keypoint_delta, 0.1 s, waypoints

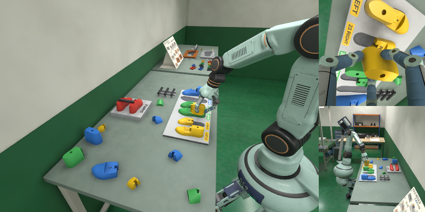R 217 478 719, -23 97 8, -89 -24 38, 38, tips 0 -25 145, 24 13 146, -24 13 146. Base. Camera 598, -1 54 84, 100 1 0

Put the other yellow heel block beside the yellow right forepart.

R515549499487497507509504489t500509496i483493493m516493493 B499500500
